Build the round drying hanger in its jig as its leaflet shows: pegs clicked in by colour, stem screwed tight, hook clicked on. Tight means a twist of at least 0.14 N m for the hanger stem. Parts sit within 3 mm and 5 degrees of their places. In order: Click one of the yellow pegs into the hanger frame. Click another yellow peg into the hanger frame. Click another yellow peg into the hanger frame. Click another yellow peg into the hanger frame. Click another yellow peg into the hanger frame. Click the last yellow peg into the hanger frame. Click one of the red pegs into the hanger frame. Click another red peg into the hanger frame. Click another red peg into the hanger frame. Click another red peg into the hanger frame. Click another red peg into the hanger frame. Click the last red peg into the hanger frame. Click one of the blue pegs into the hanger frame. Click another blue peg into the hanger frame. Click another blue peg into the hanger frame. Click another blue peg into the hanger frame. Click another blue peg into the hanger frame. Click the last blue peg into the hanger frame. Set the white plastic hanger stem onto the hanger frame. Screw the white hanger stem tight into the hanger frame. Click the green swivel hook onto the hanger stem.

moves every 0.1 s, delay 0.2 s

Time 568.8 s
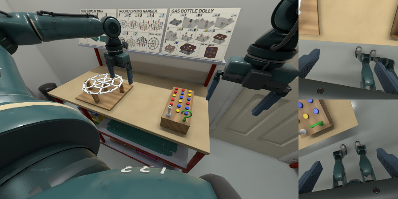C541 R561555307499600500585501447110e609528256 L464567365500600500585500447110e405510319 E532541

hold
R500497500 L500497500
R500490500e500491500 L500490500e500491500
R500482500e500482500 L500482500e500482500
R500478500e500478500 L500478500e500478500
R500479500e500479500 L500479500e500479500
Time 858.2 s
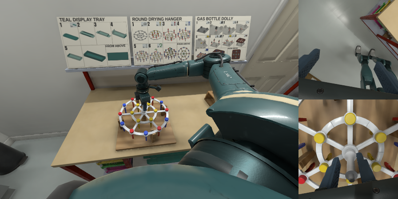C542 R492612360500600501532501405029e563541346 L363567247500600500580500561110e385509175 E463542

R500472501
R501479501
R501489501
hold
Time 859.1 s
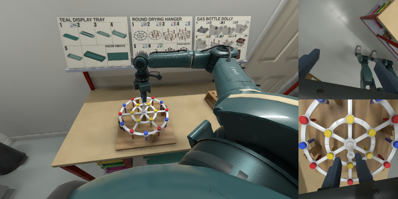C542 R492597360500600501532500405028e565535345 L363567247500600500580500561110e385509175 E463542

B488480500
B484474500
B482470500
B482469500
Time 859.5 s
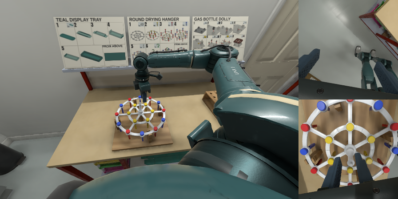C542 R492597360500600501532500405028e564535345 L363567247500600500580500561110e384509175 E463542

B483472500
B487478500
B491485500
hold
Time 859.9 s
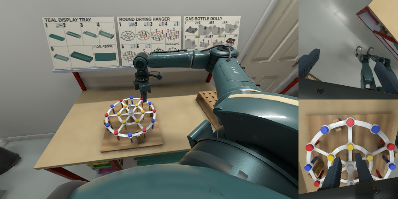C542 R492597360500600501532500405028e563535345 L363567247500600500580500561110e383509175 E463542

hold
hold
hold
hold
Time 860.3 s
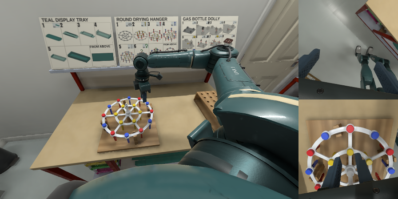C542 R492597360500600501532500405028e565535345 L363567247500600500580500561110e386509176 E463542

hold
hold
hold
R508500499500496500500
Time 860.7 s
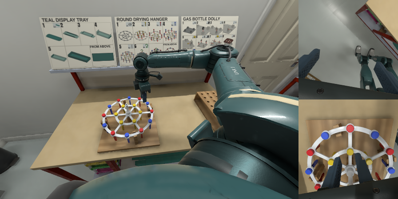C542 R492597360500600501532500405028e565535345 L363567247500600500580500561110e385509175 E463542

R517499499500491499500
R525499498501486498500
R531500497501482498500
R536499497501480498500
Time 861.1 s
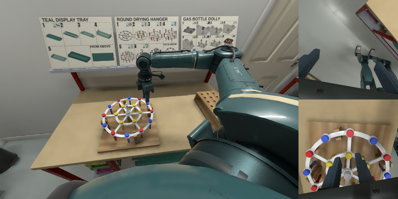C542 R497597360501600501540500408028e568535344 L363567247500600500580500561110e385509175 E463542

R538498497501480498500
R538499497501481498500
R538501497501481498500
R538502497502481498500
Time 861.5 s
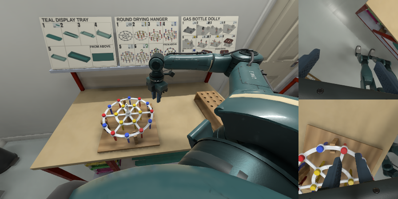C542 R512596358503600504565501424028e581537338 L363567247500600500580500561110e385509175 E463542

R538501497502480498500
R538501497501480498500
R538501497501481498500
R537500498502481499500
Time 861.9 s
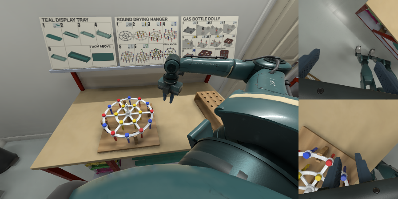C542 R528597357504600507584501446028e594540328 L363567247500600500580500561110e385509175 E463542

R537500498502481499500
R537500498502481499500
R536500498502480499500e520512464
R537500498502480499500
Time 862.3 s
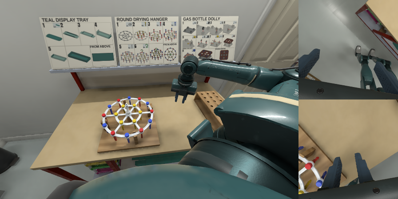C542 R547597356502599511597501475028e609543310 L363567247500600500580500561110e385509175 E463542

R538499497502480500500
R539499496502480500500
R537500496502481500500
R537500497502481500500
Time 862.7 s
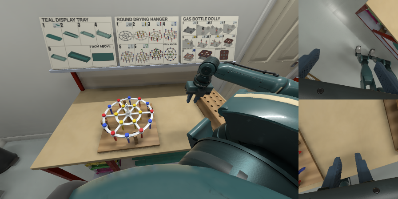C542 R563596354498599515600501505028e616548293 L363567247500600500580500561110e385509175 E463542

R538499499502480500500e505509468
R539499499502480500500
R539500498502481500500
R538501497502481500500
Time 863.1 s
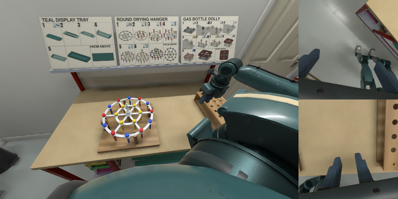C542 R577596354494598517595501530028e618550282 L363567247500600500580500561110e385509175 E463542

R537501497502480501500
R537500497502480501500
R537499497502480501500e499506488
R537499497502480501500
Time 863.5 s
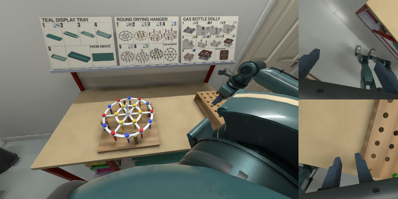C542 R595596352487598517581501559028e619552270 L363567247500600500580500561110e385509175 E463542

R537499497502480501500
R537499496501481502500
R536499496501481502500
R536501496501480501500
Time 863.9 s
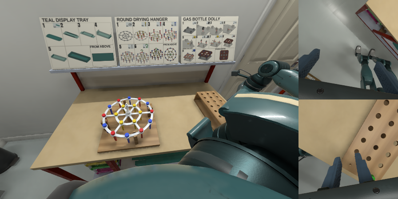C542 R610596351481597515563501577028e619553268 L363567247500600500580500561110e385509175 E463542

R536502496501480501500
R537500496501480502500
R537498495501481502500
R538499495501480502500
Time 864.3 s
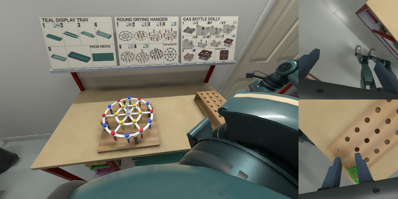C542 R625596349474596509539502592028e619552271 L363567247500600500580500561110e385509175 E463542

R536501495501480501500
R529507494500481501500
R521512494500481501500
R511513496500484501500
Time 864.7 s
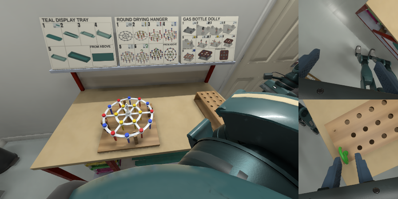C542 R641596346469595503510501599028e619549280 L363567247500600500580500561110e385509175 E463542

R503511497500488501500
R499506499500493500500
R499502500
hold
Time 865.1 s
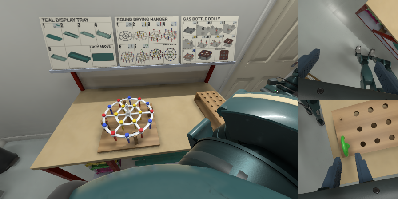C542 R645601345466594495489501599028e618549287 L363567247500600500580500561110e385509175 E463542

hold
R497508498500504500500
R493517497500507500500
R489526497500507500500
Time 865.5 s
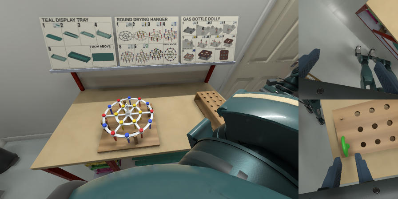C542 R644602345467594495489501599028e618549287 L363567247500600500580500561110e385509175 E463542

R486530498500506500500
R487530499
R490526500
R494518500
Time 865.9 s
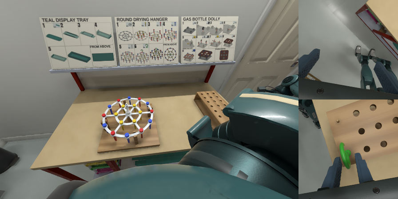C542 R639615344467594498499501600028e618555280 L363567247500600500580500561110e385509175 E463542

R496511500
R498505500
hold
hold
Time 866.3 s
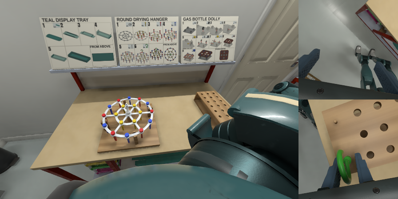C542 R637620344467594498499501600028e617557280 L363567247500600500580500561110e385509175 E463542

R500500500500500500472
hold
hold
hold
hold
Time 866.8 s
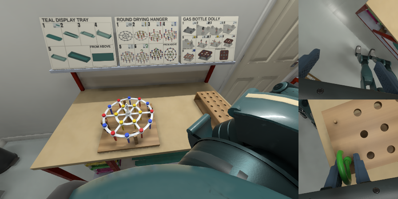C542 R637620344467594498499501600017e617558280 L363567247500600500580500561110e385509175 E463542

R500500501
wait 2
R500499501
R500494501
R499487502
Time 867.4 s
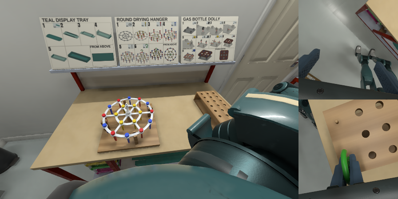C542 R637620344467594498499501600007e617557280 L363567247500600500580500561110e385509175 E463542

R498476501
R497466501e502492495
R495457500
R490451501
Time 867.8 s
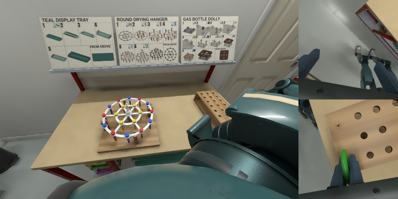C542 R636615344467594498498501600007e618555279 L363567247500600500580500561110e385509175 E463542

R483451500499499501500e503476493
R475455500e503470491
R464467500500499501500e502478488
R455479502500499500500
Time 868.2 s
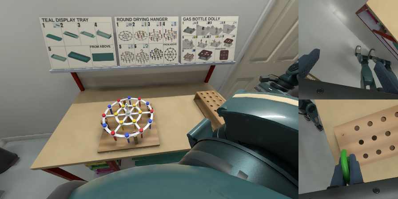C542 R632595344467594498498501600007e619548277 L363567247500600500580500561110e385509175 E463542

R449491503
R446498503500499501500
R444499504
R444498505500499501500
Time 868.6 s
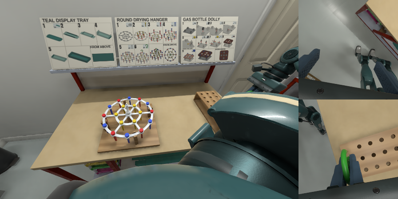C542 R614585345468595498497501600007e620543273 L363568247500600500580500561110e385509176 E463542

R445499505
R445501504
R446500504500499501500
R446499505e497502524
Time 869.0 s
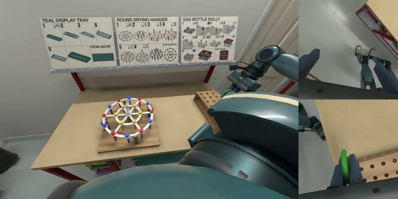C542 R591584347467594497495501600007e620543274 L363568247500600500580500561110e385509175 E463542

R444499505
R443500505500499500500
R446501505
R449502506500499501500
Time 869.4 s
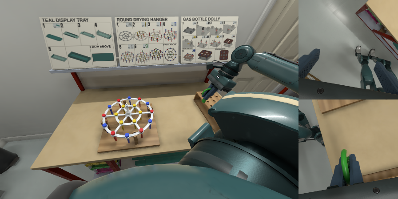C542 R564584349467594497494501600007e618542288 L363567247500600500580500561110e385509175 E463542

R448501507500499501500
R446500506
R444500505
R444500503500499500500
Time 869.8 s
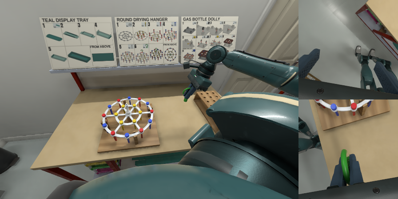C542 R544585352467594496493502600007e614541300 L363567247500600500580500561110e385509176 E463542

R445500502
R446501503500499501500
R446501504
R445501504
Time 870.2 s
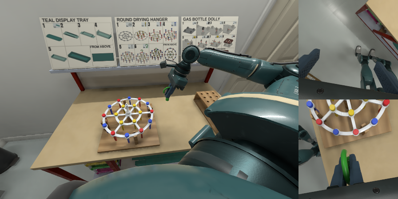C542 R517585353468594495492502600007e600541323 L363567247500600500580500561110e385509175 E463542

R445501504501499500500e456498534 Le500501500
R446501504
R446501505
R448503505500499501500
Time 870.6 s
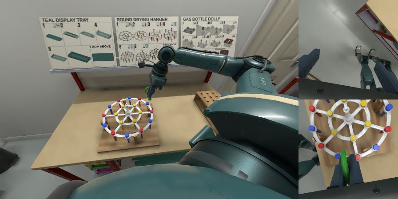C542 R497585355467594495491502600007e586541335 L363567247500600500580500561110e385509175 E463542

R455507503
R464510501
R478512500501499500500
R490511500
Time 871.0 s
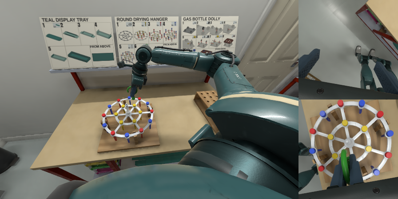C542 R475587357467594495489502599007e567541345 L363567247500600500580500561110e385509175 E463542

R497507500
hold
hold
hold
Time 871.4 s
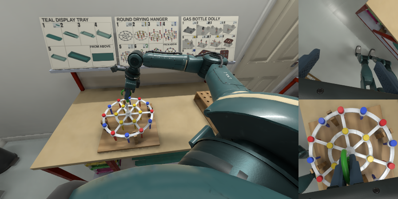C542 R468591357467594495488501599007e560542346 L363567247500600500580500561110e385509175 E463542

R497502499
R493504499
R493504499
R496503499
R499503499
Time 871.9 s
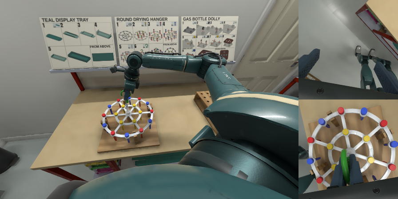C542 R467592357467594495488501599007e559543347 L363567247500600500580500561110e385509175 E463542

R499503499
R499505500
R499508501
R500510501
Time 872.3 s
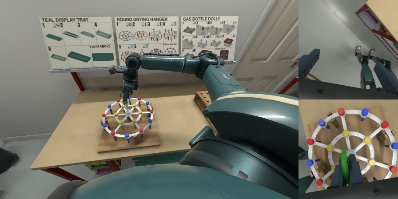C542 R466593356467594495488501599007e558543347 L363567247500600500580500561110e385509175 E463542

R500513501
R501517501
R501520501e499504500
Re500502500
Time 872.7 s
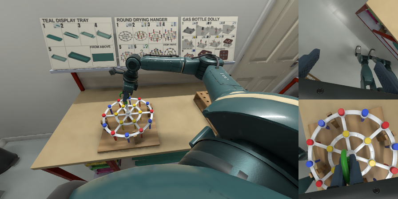C542 R465594357466594495488501599007e558544348 L363567247500600500580500561110e385509176 E463542

hold
R501514501499500498500
R501509501
R501507501
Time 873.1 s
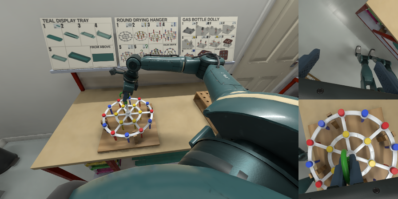C542 R465594357465594496488500599007e558543348 L363567247500600500580500561110e385509176 E463542

hold
hold
hold
R501503500
R501499500
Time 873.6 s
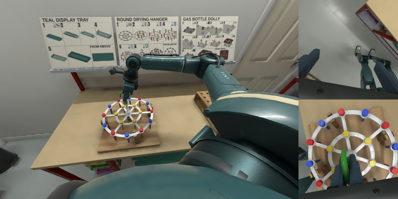C542 R466594357466594495488501599007e558543347 L363567247500600500580500561110e385509176 E463542

R501497500
R500497499
R499502499
R499507499
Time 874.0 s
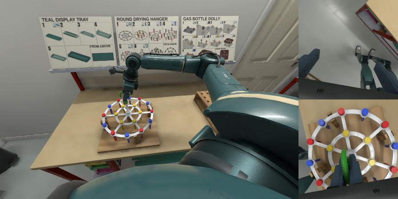C542 R466593356467594495488501599007e558542347 L363567247500600500580500561110e385509175 E463542

R500506500
hold
hold
R500503501
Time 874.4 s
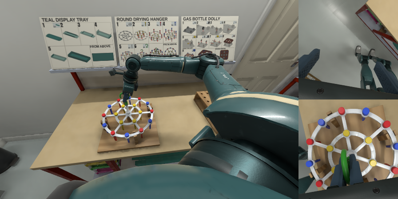C542 R466595356467594495488501599007e558543347 L363567247500600500580500561110e385509175 E463542

R499507502
R499510502
R500511502
R499512502
R499511503
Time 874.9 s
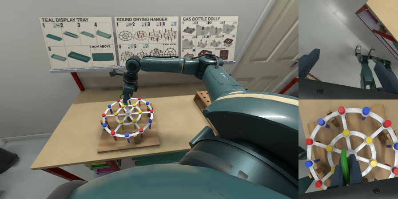C542 R465596356467594495488501599007e558544347 L363567247500600500580500561110e385509176 E463542

R500505502
R500499502
R500498502
hold
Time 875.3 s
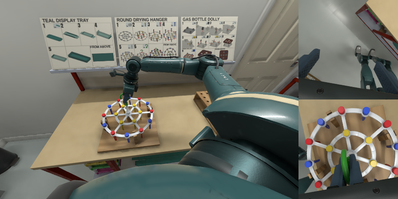C542 R466596356467594495488501599007e558544347 L363567247500600500580500561110e385509176 E463542

hold
R500498502
hold
R500496502
R500494501
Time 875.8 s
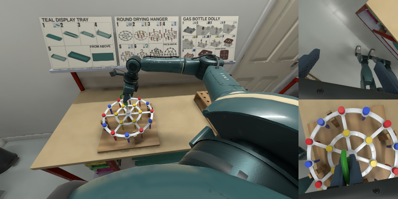C542 R466596356467594495488502599007e558544347 L363567247500600500580500561110e385509175 E463542

hold
R500497501
R500498501
hold
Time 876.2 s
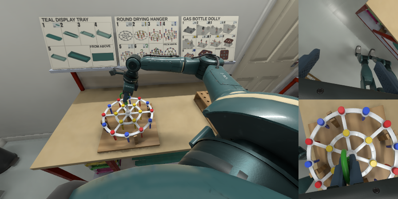C542 R466595356467594494488502599007e558544347 L363567247500600500580500561110e385509175 E463542

hold
R501502500
R501504500501500500519
R501504500
hold
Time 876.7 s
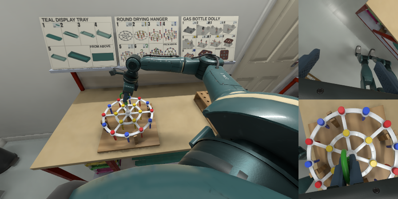C542 R466595356467594494488502599007e558544347 L363567247500600500580500561110e385509176 E463542

hold
R501499500
R504490501
R507479502
